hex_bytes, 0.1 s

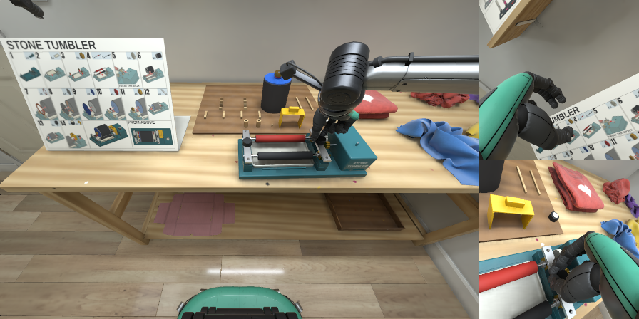R 211 292 330, -1 100 2, 71 0 71, 3, tips 17 39 122, 22 50 123, 8 63 127, -10 40 63, -21 39 57. L -335 23 374, -9 87 48, 15 49 -86, 38, tips 15 -20 125, 24 -73 125, 6 -73 125, -10 -40 66, -21 -39 59. Base. Head 0 34. Camera 374, 0 76 65, 100 0 0

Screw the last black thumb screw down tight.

8007FB8007FF7FAA27FFF8008008008008008008008008008008008007FC8027F38008008008008008009B0800800800800800800800800800800800800800800800800800800800800
